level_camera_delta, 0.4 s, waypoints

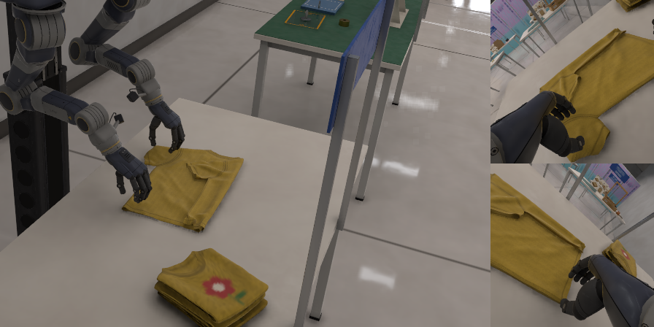R -205 999 1510, 1 100 -1, 95 -1 -30, 42, tips 15 18 124, 21 75 125, 4 76 126, -12 76 121, -28 78 109. L -152 996 1787, -10 99 -3, -95 -8 31, 46, tips 15 -17 124, 21 -78 126, 4 -78 125, -13 -79 122, -28 -81 109. Base. Camera 1051, 5 50 86, 99 -11 0

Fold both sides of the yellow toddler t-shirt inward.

R497511503499500498499t500500500i500500500m500500500r500500500l500500500 L482504513501500493492t501492499i500506499m500502500r500503500l500503500 B500500500
